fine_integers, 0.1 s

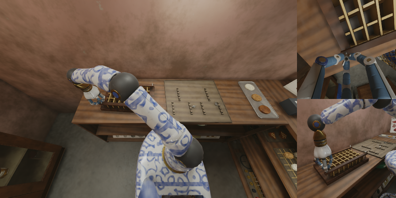R 391 494 110, 4 -5 -100, -83 -55 -1, 11, tips 0 -15 146, 13 6 146, -10 5 146. Base. Head 0 57. Camera 10 151 728, 54 0 -84, 0 -100 0
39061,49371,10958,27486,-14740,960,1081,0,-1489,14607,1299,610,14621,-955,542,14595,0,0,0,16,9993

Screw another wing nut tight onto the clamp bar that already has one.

39085,49362,10959,27481,-14737,962,0,100,-97,13916,-190,-804,13601,-335,31,14268,2,3,-1,29,9988
